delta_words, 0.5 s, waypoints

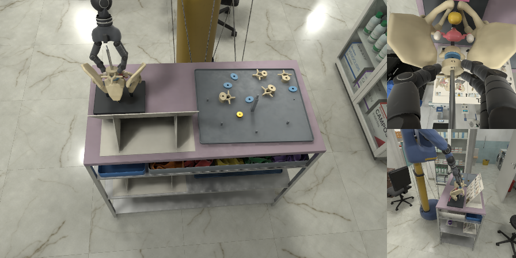R -276 1030 888, 5 91 -41, 100 -1 9, 44, tips 0 -34 176, 15 31 178, -15 34 178. Base. Camera 2159, 5 86 51, 100 -6 0

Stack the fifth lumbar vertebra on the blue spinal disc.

R down 21 tipaway 0 close 14t500508498i500492498m500492498 B500500500
